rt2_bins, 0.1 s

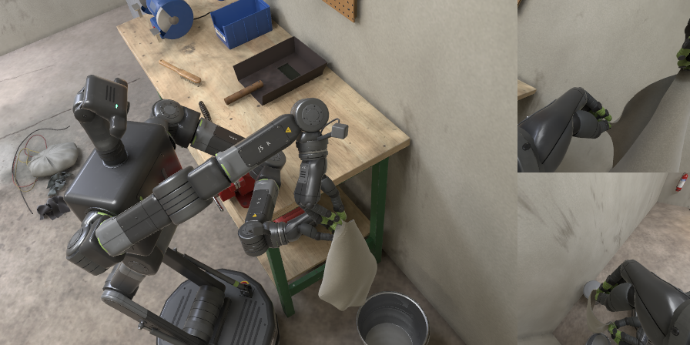R 584 -86 1320, 58 -13 -81, -45 -88 -18, 0, tips 17 40 125, 20 50 126, 2 48 126, -12 47 122, -28 49 110. L 571 -19 1143, 96 -26 -14, -29 -89 -34, 0, tips 14 -40 125, 22 -52 126, 4 -47 125, -13 -47 121, -28 -49 109. Camera 710 -629 2144, -30 58 -76, 95 28 -16

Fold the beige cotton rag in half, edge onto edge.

0 128 128 128 128 128 128 254 128 128 128 128 128 128 128 128 128 128 128 128 128 128 128 128 128 128 128 128 128 255 128 128 128 128 128 128 128 128 128 128 128 128 128 128 128
